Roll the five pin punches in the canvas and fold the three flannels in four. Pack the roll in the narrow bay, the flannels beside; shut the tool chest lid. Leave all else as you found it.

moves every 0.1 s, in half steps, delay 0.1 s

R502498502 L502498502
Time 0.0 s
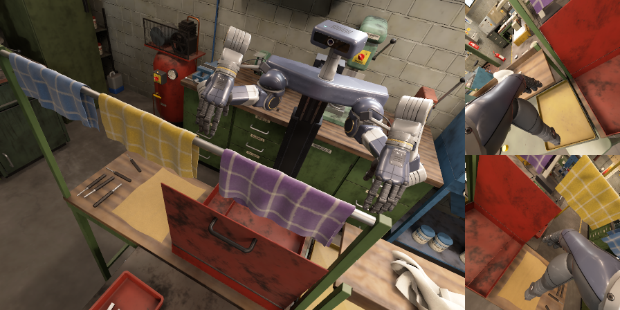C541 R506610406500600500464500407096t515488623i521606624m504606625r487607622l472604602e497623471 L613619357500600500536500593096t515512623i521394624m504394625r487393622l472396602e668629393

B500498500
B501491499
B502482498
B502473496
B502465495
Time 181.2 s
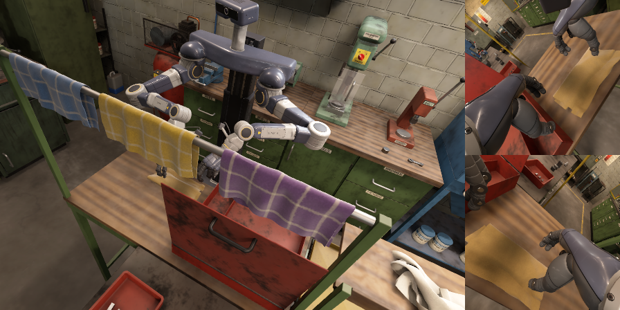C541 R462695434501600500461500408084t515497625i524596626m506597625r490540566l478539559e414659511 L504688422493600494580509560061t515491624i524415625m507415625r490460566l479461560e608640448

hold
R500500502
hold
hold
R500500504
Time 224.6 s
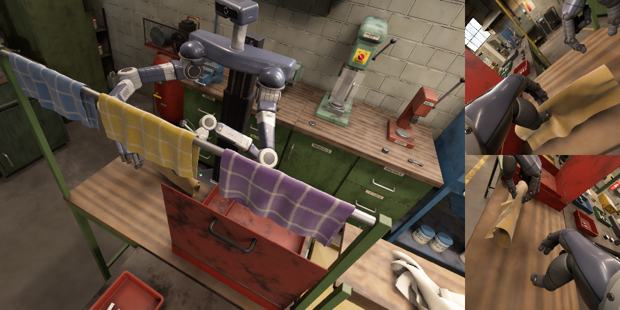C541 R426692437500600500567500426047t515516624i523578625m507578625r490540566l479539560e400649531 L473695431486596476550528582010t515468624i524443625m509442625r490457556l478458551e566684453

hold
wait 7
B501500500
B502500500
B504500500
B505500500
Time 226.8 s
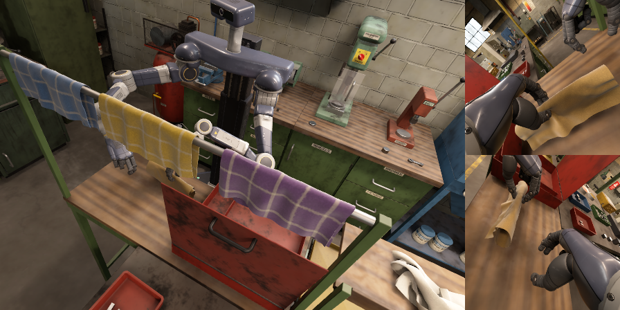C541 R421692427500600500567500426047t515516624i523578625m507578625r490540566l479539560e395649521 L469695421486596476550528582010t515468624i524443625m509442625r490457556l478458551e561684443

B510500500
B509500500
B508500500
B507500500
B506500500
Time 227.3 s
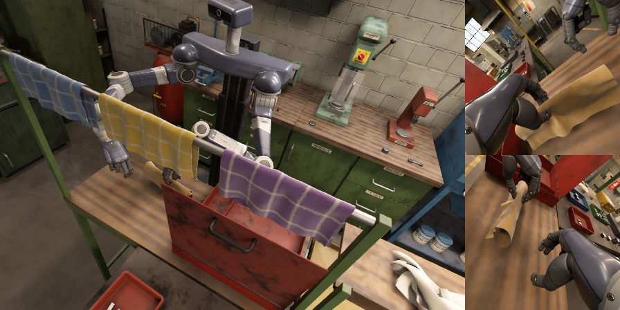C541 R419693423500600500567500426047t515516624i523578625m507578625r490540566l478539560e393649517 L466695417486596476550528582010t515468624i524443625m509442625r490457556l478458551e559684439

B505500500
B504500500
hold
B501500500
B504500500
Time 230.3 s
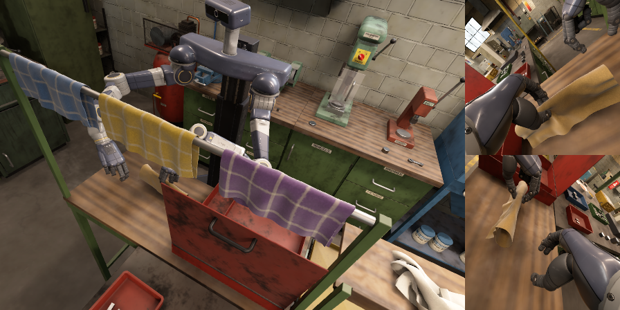C541 R417693419500600500567500426047t515516624i523578625m507578625r490540566l479539560e391649513 L464695413485596476551528581010t515468624i524443625m509442625r490457556l478458551e557684435

L506474498500516500500
L506470498502520500500
L506468498502522500500
L508466498502522500500
L510470496502522500500
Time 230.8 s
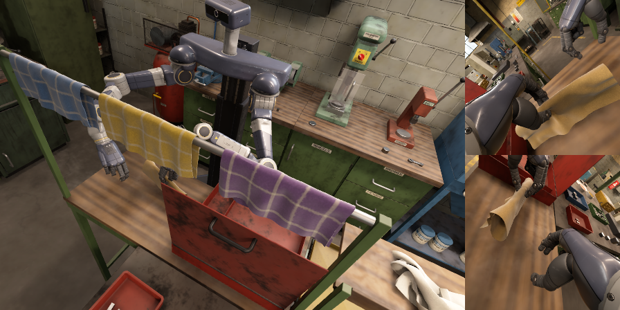C541 R417692419500600500567500426047t515516624i523578625m507578625r490540566l479539560e391649513 L465688412482596480565527571010t515468624i524443625m509442625r490457556l478458551e562680432

L514472493500522500500
L516478493500522500500e532482493
L518480491500522500500
L520482489502522498500
L522484489502522498500
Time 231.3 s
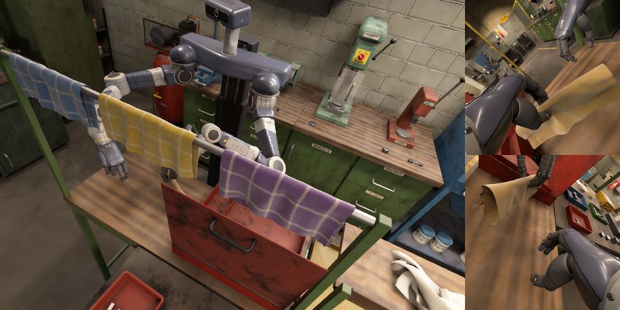C541 R417692419500600500567500426047t515516624i523578625m507578625r490540566l478539560e391649513 L469683409479597486580525555010t516468624i524443625m509442625r490457556l478458551e570676431

L522486487500522500500
L524488487500520500500
L526488487500520500500
L526488487502522498500
L526488487502522498500
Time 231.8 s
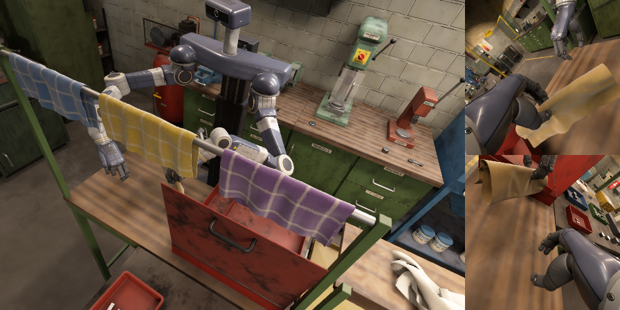C541 R417692419500600500567500426047t515516624i523578625m507578625r490540566l479539560e391649513 L475681405478597490589524539010t516468624i524443625m509442625r490457556l478458551e578674432

L524488487500522500500e520484499
L526488487500522500500e518486499
L526488487502522498500e512488498
L526488487502522500500i497514495e510490498
L526490487500522500500
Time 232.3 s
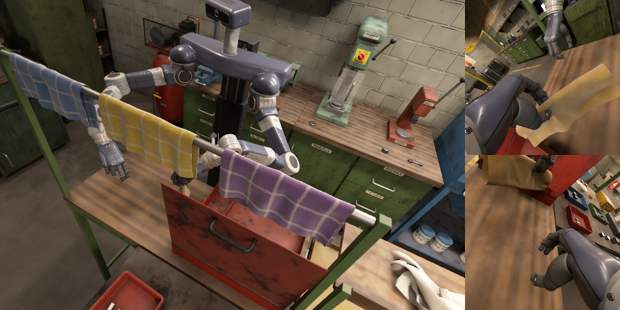C541 R417692419500600500567500426047t515516624i523578625m507578625r490540566l478539560e391649513 L481679401477597496595523520010t516467624i524443625m509442625r490457556l478458551e583671432

L528492487500522498500
L531492485500522498500t503468486
L533494485500522500500
L535494483500520500500
L535496483500520498500
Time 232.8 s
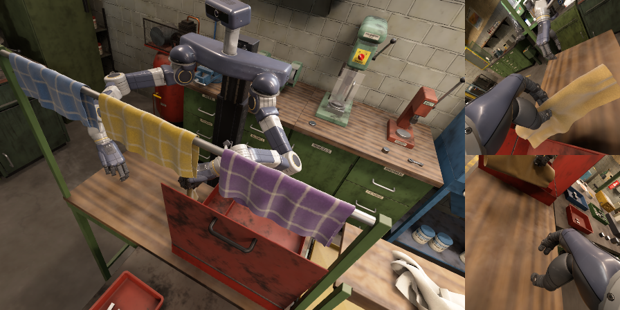C541 R417692419500600500567500426047t515516624i523578625m507578625r490540566l479539560e391649513 L489678396477597500597523500010t517467624i524443625m509442625r490457556l478458551e584669432

L535496483500522498500
L533496483500522500500m497517492
L533496483500522500500e498482490
L533498485500522498500i497515494e498480488
L535498485500522498500e495480486
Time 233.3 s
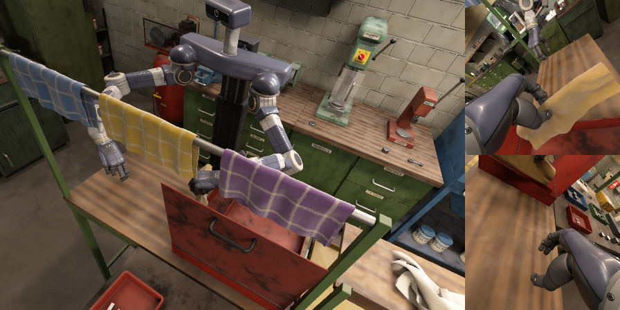C541 R417692419500600500567500426047t515516624i523578625m507578625r490540566l479539560e391649513 L499679391478598504595522480010t518467624i524443625m510442626r490457556l478458551e584666430

L535498485500522498500e491482486
L535496483500522498500e489478486
L533496485500522498500e489478484
L533496485500522500500e487478484
L528498489500516500500e488480488
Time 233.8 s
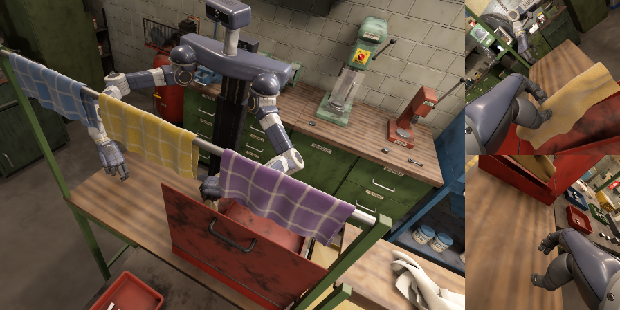C541 R417693419500600500567500426047t515516624i523578625m507578625r490540566l479539560e391649513 L508679386480598509589522460010t518468624i523443625m510442626r490457556l478458551e582661426

L520496493500512498500e490482490
L510496498e492490492
Le496496496
hold
L500496504
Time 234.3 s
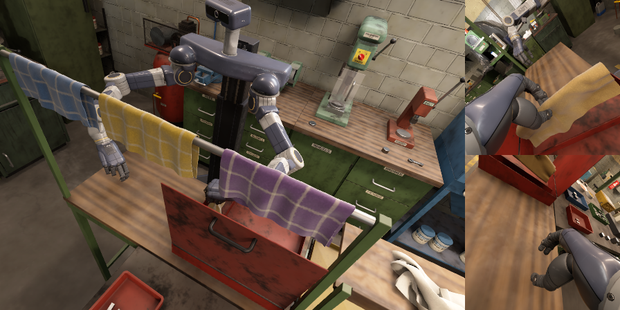C541 R417692419500600500567500426047t515516624i523578625m507578625r490540566l478539560e391649513 L510679385481598510587521456010t518467624i523443625m510442626r490457556l478458551e581659425

hold
hold
hold
hold
hold
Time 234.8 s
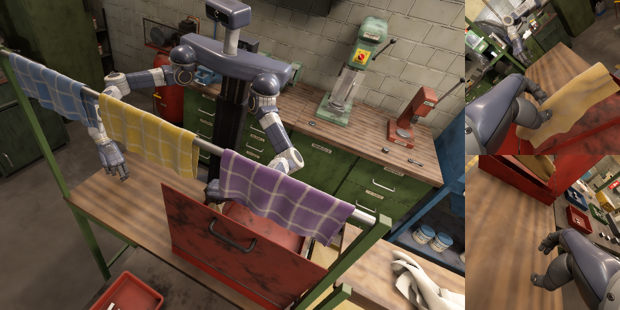C541 R417692419500600500567500426047t515516624i523578625m507578625r490540566l479539560e391649513 L510679385482598510587521456010t518467624i523443625m510442626r490457556l478458551e581659425

hold
hold
hold
hold
hold
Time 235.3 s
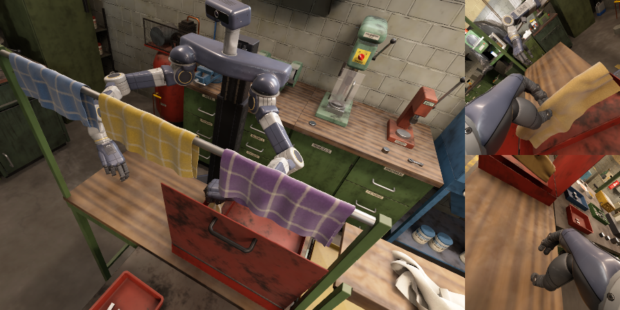C541 R417692419500600500567500426047t515516624i523578625m507578625r490540566l479539560e391649513 L510679385482598510587521456010t518467624i523443625m510442626r490457556l478458551e581659425

hold
hold
hold
hold
hold
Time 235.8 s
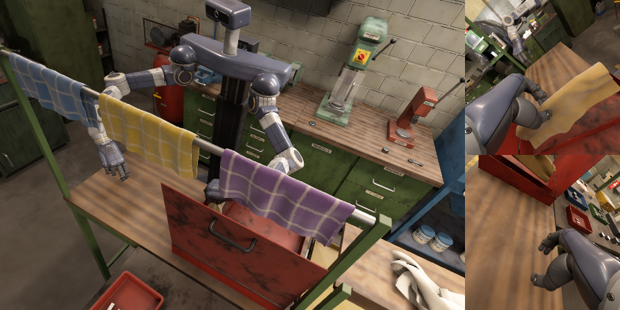C541 R417692419500600500567500426047t515516624i523578625m507578625r490540566l479539560e391649513 L510679385482598510587521456010t518467624i523443625m510442626r490457556l478458551e581659425

hold
hold
hold
hold
hold
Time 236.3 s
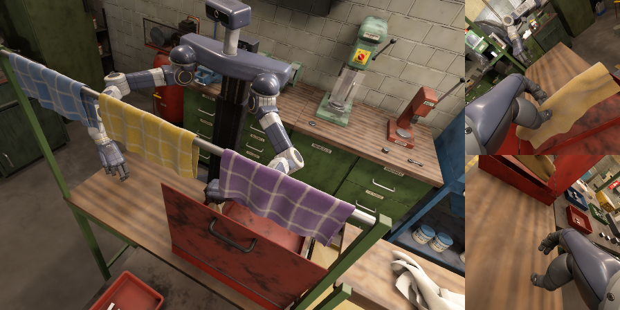C541 R417692419500600500567500426047t515516624i523578625m507578625r490540566l479539560e391649513 L510679385482598510587521456010t518467624i523443625m510442626r490457556l478458551e581659425

L500504502500502500500
L498516502500504500500
L496528504500506500500
L494534504500508500500
L494536504500510500500
L494536504498508500500e488506498
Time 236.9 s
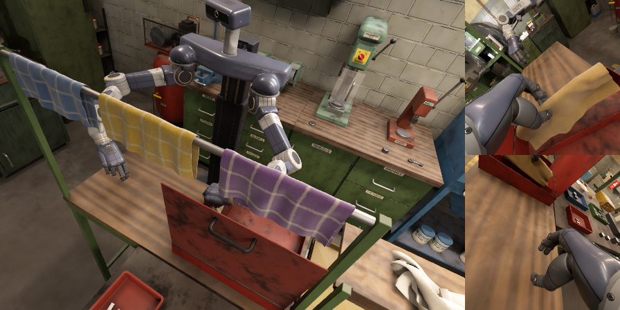C541 R417692419500600500567500426047t515516624i523578625m507578625r490540566l479539560e391649513 L509687385482598511585521451010t518467624i523443625m510442626r490457556l478458551e578662425

L500530504498506500500e492504500
L506524502e494504500
L508520500e496504500
L510520498
L508520498
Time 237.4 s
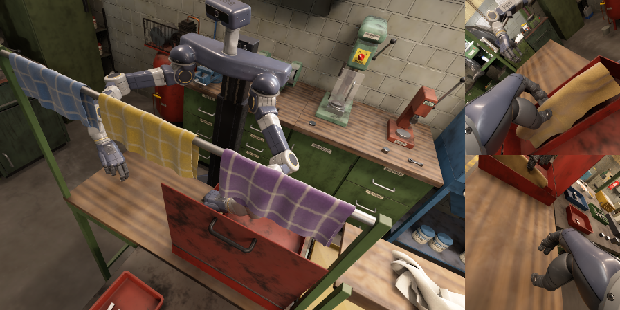C541 R417692419500600500567500426047t515516624i523578625m507578625r490540566l478539560e391649513 L510696385482598511583521448010t518467624i523443625m510442626r490457556l478458551e578664426

L506520500
L502518502
L498516504
L494518506
L490518506
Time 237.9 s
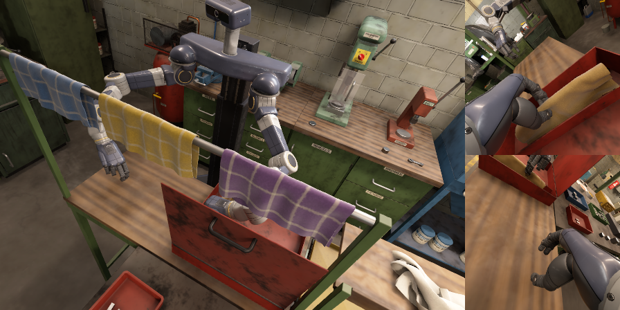C541 R417692419500600500567500426047t515516624i523578625m507578625r490540566l479539560e391649513 L510702384482598511583521448010t518467624i523443625m510443626r490457556l478458551e577667427

L490516506
L490514508
L492512508
L492510506
L492508506
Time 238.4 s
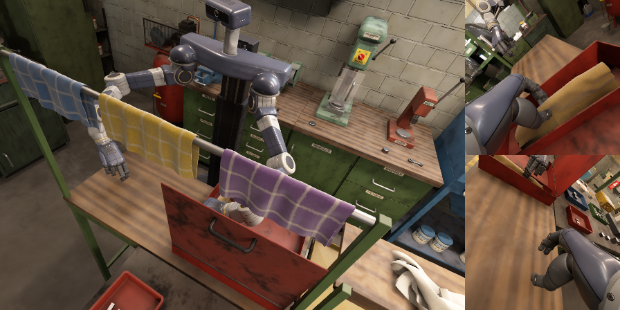C541 R417692419500600500567500426047t515516624i523578625m507578625r490540566l478539560e391649513 L508707386482598511583521448010t518467624i523442625m510443626r490457556l478458551e576669428

L494506506
hold
L500500502
hold
hold
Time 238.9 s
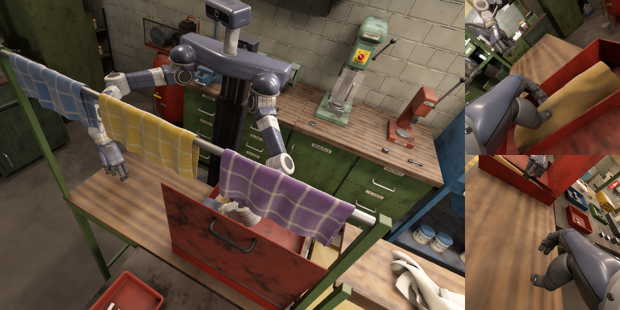C541 R417692419500600500567500426047t515516624i523578625m507578625r490540566l479539560e391649513 L507708386482598511583521448010t518467624i523442625m510443626r490457556l478458551e575670428

hold
hold
L500502502
L500506502t500472489i498513495m496514493r500500501l500500501
L502506502t499485496i499504498m496506497r500501504l501502503
L504502502t498498500i500497500m497499499r500502508l501502504
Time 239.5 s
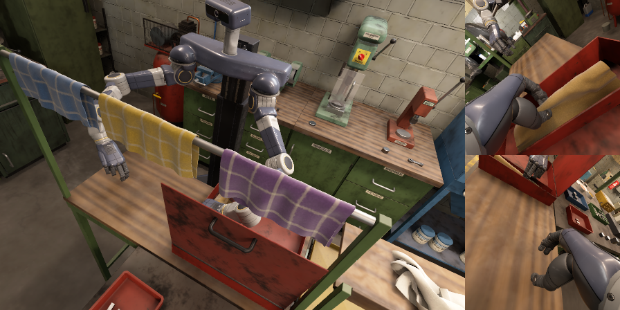C541 R417692419500600500567500426047t515516624i523578625m507578625r490540566l478539560e391649513 L507709386482598511583521448010t517467624i523442626m508442626r490458557l478459552e575670428

L504500502t498506500i500491500m498491499r500501505l501502507
L506498500t498503500i501496500m499495499
L506496500t499508500i500492500m499491500r500500502
L504494500t500505500i500496500m500493500
Lt500503500m500496500r500500502l500500501
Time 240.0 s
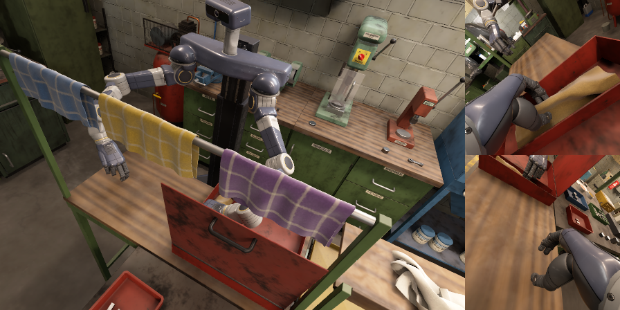C541 R417692419500600500567500426047t515516624i523578625m507578625r490540566l479539560e391649513 L508709385482598511583521448027t515474624i524432626m506433625r490459564l479461559e575670428

Lr500500502
hold
Lr500501501
hold
Lm501498501
L498498504
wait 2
L500494504
L500486504
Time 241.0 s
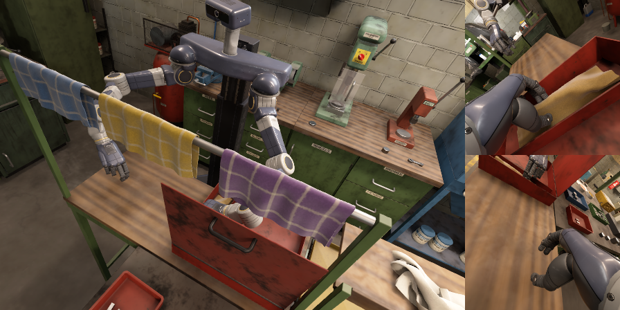C541 R417692419500600500567500426047t515516624i523578625m507578625r490540566l479539560e391649513 L508708385482598511583521448028t515475624i524432626m507432625r490460566l479461560e576670428

L500478504e502486494
L500476504e504484492
L500474502m499500500
L502472502
L504462504502492502500
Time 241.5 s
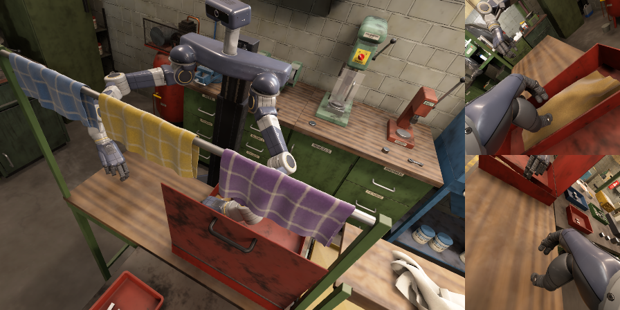C541 R417692419500600500567500426047t515516624i523578625m507578625r490540566l478539560e391649513 L508702386482598511583521448029t515475624i524432626m506430626r490460566l479461560e577667427

L506452508502484502500t500501500i500499500
L510444510500480504500
L510442512500478504500i500499500
L508452510502480504500t500501500i500499500
L504466508502486502500e516494505
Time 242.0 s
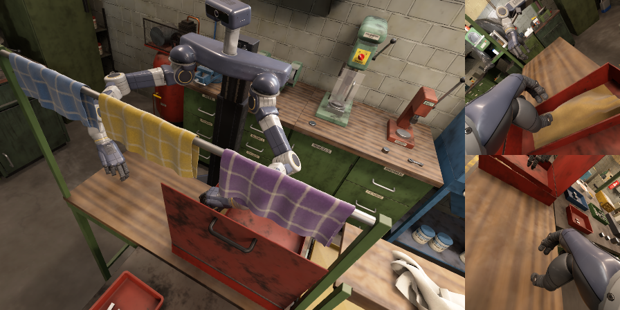C541 R417692419500600500567500426047t515516624i523578625m507578625r490540566l479539560e391649513 L510689387478597509590523462030t515476624i524431626m506430626r490460566l479461560e584668431

L502482504
L500492502
hold
hold
hold
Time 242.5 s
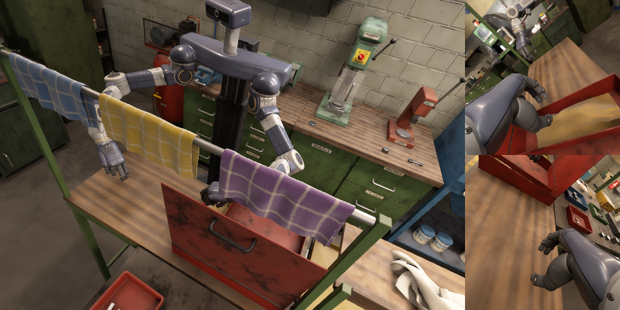C541 R417692419500600500567500426047t515516624i523578625m507578625r490540566l479539560e391649513 L510686388477597509591524466031t515476624i524430626m506430626r490460566l479461560e585667431

R502488502e502492496 L502490502e500490500
R500472502e502474496 L500472502e500474500
R500458502e502460496 L500456502e498460498
R500450504e502456496 L500450504e498456498
R502448504e502456496 L500450504e498456498
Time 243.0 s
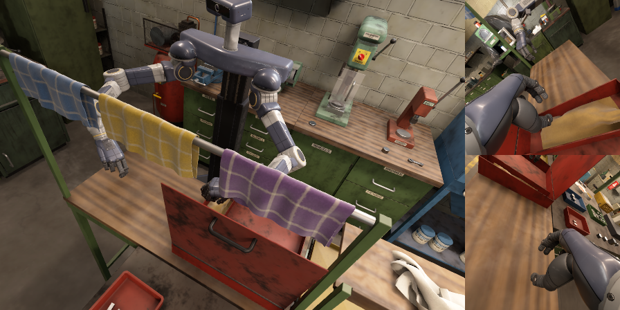C541 R417684419500600500567500426047t515516624i523578625m507578625r490540566l479539560e391641513 L510677388477597508591524466031t515476624i524430626m506430626r490460566l479461560e585659431

R500456502e502458496 L500456502e498458498
R500468500e502464496 L500468502e498464500
Re504480496 Le498478502
hold
hold
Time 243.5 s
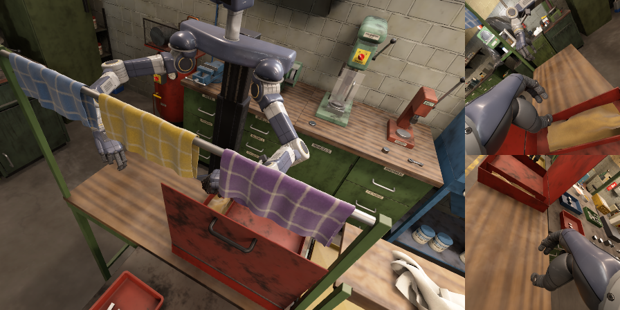C541 R417678419500600500567500426047t515516624i523578625m507578625r490540566l479539560e391634513 L510671388477597509591524466031t515476624i524430626m506430626r490460566l479461560e585652431

hold
hold
R498478510496506498500 L494480510500492504500m500499500
R497458516492512496500 L485462519500486506500t500502500i500499500m500498500
R497434524490520494500 L477444527500478508500
